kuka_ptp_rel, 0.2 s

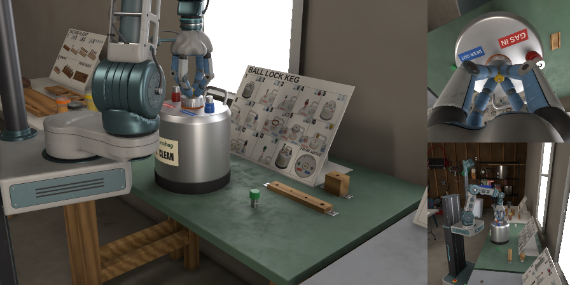R joints 57 -105 8 104 0 68 7, 384 123 262, 0 0 -100, 75 66 -1, 13, tips 0 -15 157, 16 0 157, 0 18 157, -16 0 157. Torso joints 592. Base. Camera -64 -1020 554, 39 86 -34, 91 -41 1

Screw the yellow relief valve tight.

PTP_REL {A1 0.96, A2 -0.62, A3 0.56, A4 -0.66, A5 -0.38, A6 0.07, A7 24.89}
GRIP(0.0)
